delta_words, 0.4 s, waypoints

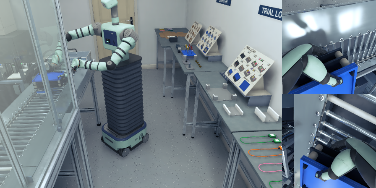R -840 714 1698, -36 2 -93, 1 100 2, 59, tips 13 8 105, 18 79 105, 3 79 105. L -678 711 1611, -78 1 -63, -1 -100 -1, 60, tips 13 -7 105, 18 -81 105, 3 -80 105. Base. Camera 877, -1 47 88, 100 3 0

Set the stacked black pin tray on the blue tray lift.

R left 31 down 8 near 22 cw 4 close 15t502527496i499473499m500483498 L left 37 down 8 near 31 cw 4 close 15t503475498i499529499m500515498 B500500500
